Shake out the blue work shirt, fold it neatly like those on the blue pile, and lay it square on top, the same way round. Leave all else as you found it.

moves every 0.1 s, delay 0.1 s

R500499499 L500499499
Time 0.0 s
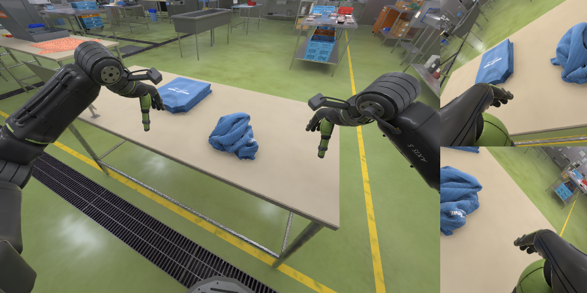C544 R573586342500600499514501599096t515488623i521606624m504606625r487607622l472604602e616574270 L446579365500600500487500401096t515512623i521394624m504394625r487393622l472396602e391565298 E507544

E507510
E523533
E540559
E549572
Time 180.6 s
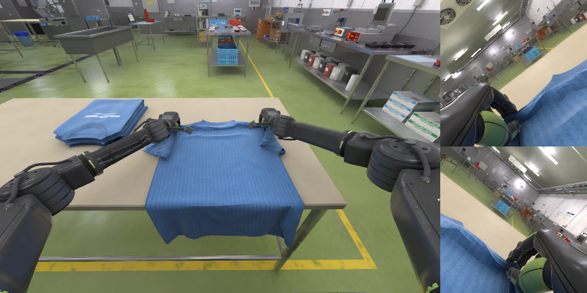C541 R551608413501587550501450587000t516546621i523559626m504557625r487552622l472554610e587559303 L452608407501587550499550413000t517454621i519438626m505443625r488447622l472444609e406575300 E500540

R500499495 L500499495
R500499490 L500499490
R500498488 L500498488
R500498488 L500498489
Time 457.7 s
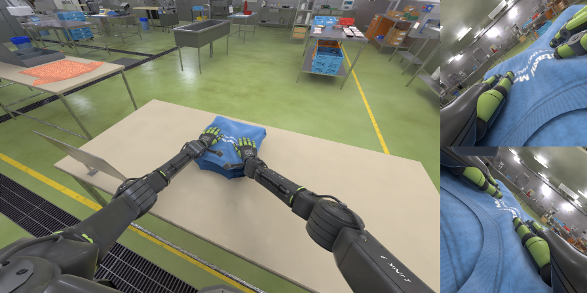C544 R529656391501591541500459591030t556604574i526643596m504654601r483645598l460624584e562596285 L491655413513591539471541413030t555396574i526356597m504347602r482355597l460378585e442605308 E514543

Rr499500499 L500501499
hold
Rm500499501
Rr499499499
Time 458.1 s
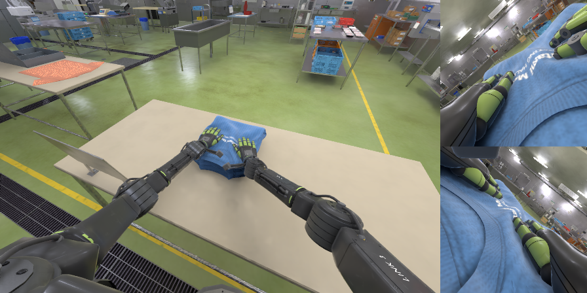C543 R529657391500591541500459591030t556604574i526643596m504654601r483644599l460624584e562596285 L491656413513591539471541413030t555396574i527356597m504346602r482355597l460378585e443605308 E514543

Rr500499499 Lr500501500
Rr500500498 Lm501500501
Rt499500500m501499501r500500497
Rr499501496 L501500498
Rr499503492 Lm500500499
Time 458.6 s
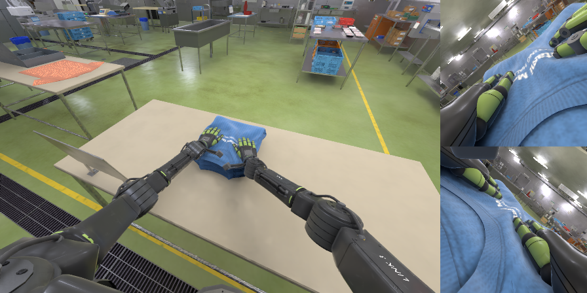C543 R529657391500591541500459591029t555604574i526643596m504653602r483644598l460624584e562596285 L491656413513591539471541413030t555396574i527356597m505346601r482355597l460378585e443605308 E514543

hold
Rt501500500r499503496 Lm500499498r500500501
Rm500499502r500499504 Lt500499500m500499498
R501498499r501498506 L500498498
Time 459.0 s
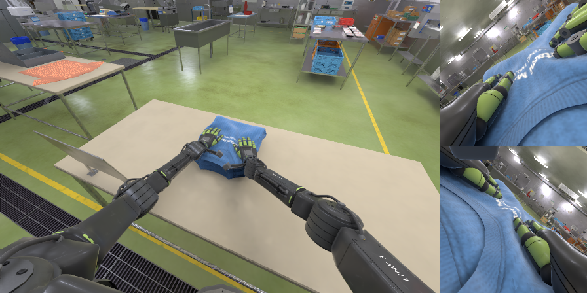C543 R529657391500591541501459591030t555604574i526643596m505654601r481648591l460624584e562596285 L491656413513591539471541414030t555396574i527356596m505347603r482355597l460378585e443605308 E514543

R501493499 L500494498m500499497
R501487499m500498502 L500488498m500499497
R501480498 L501481499t501500500m500499496
R501475498m500500499r500499501 L501477499m500498496
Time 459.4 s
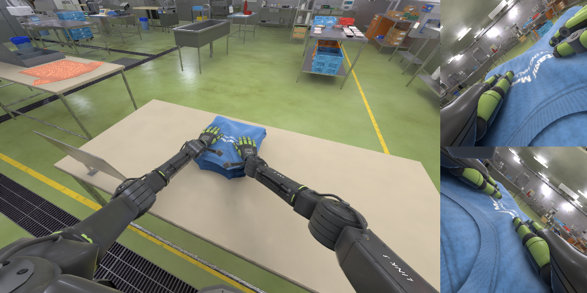C544 R529653391500591541501459591029t556604574i526643596m505652603r482645597l460624584e563595285 L491653413513591539471541413029t555396574i526356597m505348604r482355598l460378585e441605308 E514543

R501476497501500501500 L501476498t501501500m500498497
R501478495 L500477497501500500500t498500500m499500500e490494503
R503479492502500500500m500501499 L498479496502500500500t499500500m500501502
R504480489502500500500 L496480494502500500500
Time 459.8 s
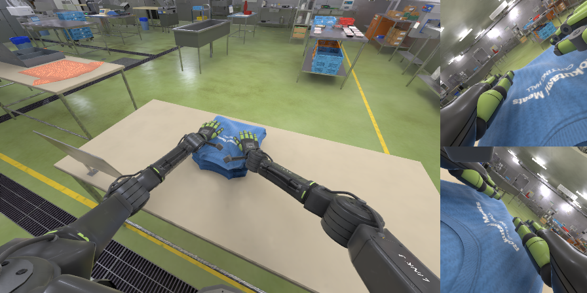C544 R529643390500591542501458591029t556604574i526643596m505653602r483645598l460624584e570592285 L490643413513591540471542414030t555396574i526356597m504346601r482355598l460378585e437603308 E514543

R506482484502500500500e522496495 L494482492502500499500
R508482480502500500500 L493482491502501499500
R509484477502500500500 L492484489502501499500
R509486476502500500500 L491485488502500499500
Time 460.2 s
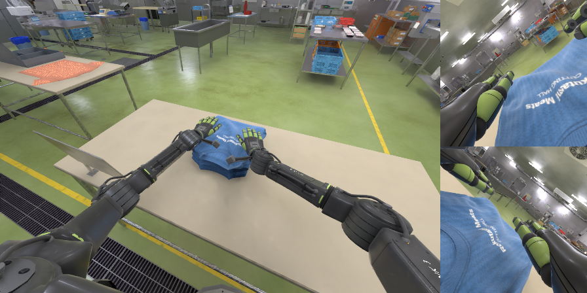C544 R531635383500589545501455589029t556604574i526643596m505654602r483645598l460624584e580591282 L488636410514589542471545415030t555396574i526356597m505347602r482355598l460378585e430603307 E514543

R509490478 L492488490502500500500
R507493483501500500500 L494492492501500500500
R504496491
L499498498
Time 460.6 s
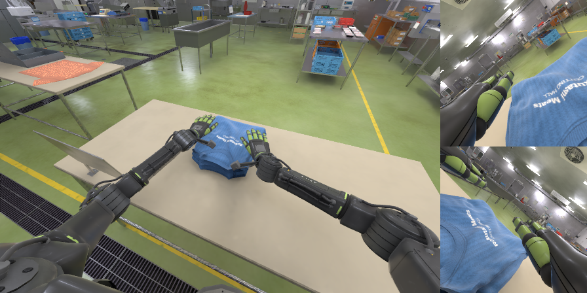C543 R535632375500588547501453588029t556604574i526643596m505654602r483645598l460624584e589592278 L484632406515588544472547416029t555396574i526356597m505347602r482355598l460378585e424604304 E514543

hold
hold
L501498499
hold
R502497495 L501497495
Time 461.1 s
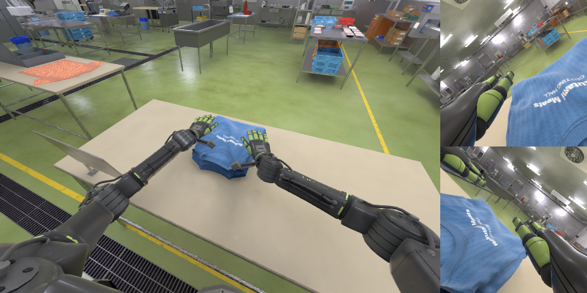C544 R535632375500588547501453588029t556604574i526643596m505654602r483645598l460624584e590592277 L484632406515588544472547416029t555396574i526356597m505347602r482355598l460378585e424604304 E514543

R505495489500501500500 L500494488501499500500
R509492481501502500500 L500489479
R512489473501503500500e519498488 L500486471501499500500
R514488469501503500500 L499484467501499500500
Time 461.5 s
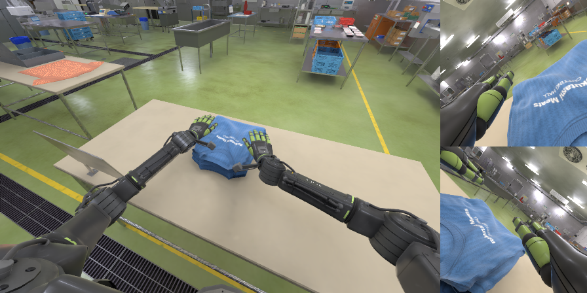C544 R536630371501588548502452588029t556604574i526643596m505654602r483645598l460624584e593593274 L484630401515588545472547416029t555396574i526356597m505347602r482355598l460378585e421606301 E514543

R515488469501503500500 L499485466501499500500
R515490468501503500500 L499486467
R514490468501503500500 L499488467501499499500
R514491468501503500500e518497483 L497489468
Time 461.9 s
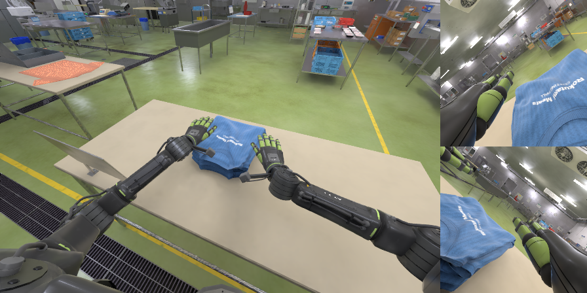C543 R542625357503587549506451587029t556604574i526643596m505654602r483645598l460624584e602593267 L483623388514587547474549417029t555396574i526356597m505347602r482355598l460378585e414609295 E514543

R514491468501503500500 L497490467500499500500
R513492468500503500500 L496491468500499500500
R513493467500503500500 L496492468501499500500e487501487
R514493467501503499500 L496492468501499500500e487500487
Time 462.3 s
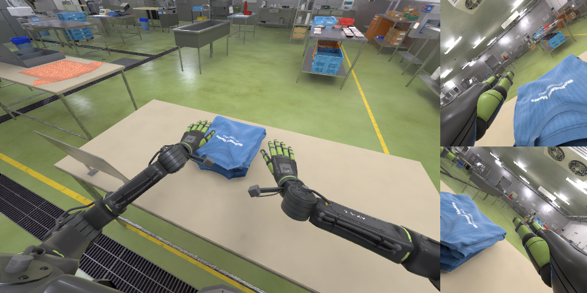C543 R548622344505586550510450586029t556604574i526643596m505654602r483645598l460624584e610592259 L482619374515586548476550417029t555396574i526356597m505347602r482355598l460378585e409611288 E514543

R513494467501503499500 L496493469
R513494467501503500500 L496494469501499500500
R513495467500503500500 L495494469
R512494467500503500500e512494480 L495495469500499500500
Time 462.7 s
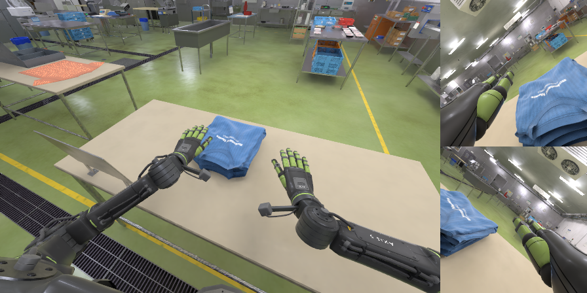C543 R554619329508585552514448584029t556604574i526643596m505654602r483645598l460624584e616592249 L480616360514585550477552418029t555396574i526356597m505347602r482355598l460378585e403612281 E514543

R512495467501503500500e511494479 L494496470500499500500
R511497470501503499500e510496480 L494497473501499500500
R508498476e507497484 L496498479
R504498485500501500500e504498490 L497498487500499500500
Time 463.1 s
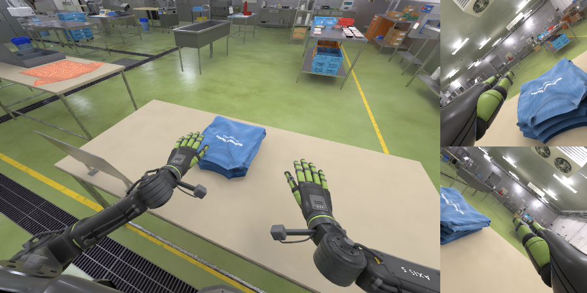C543 R559617316511585552517447583029t556604574i526643596m505654602r483645598l460624584e621590240 L477614348514585551478553418029t555396574i526356597m505347602r482355598l460378585e399612274 E514543

Re501499497
R500500499
L500500500
hold
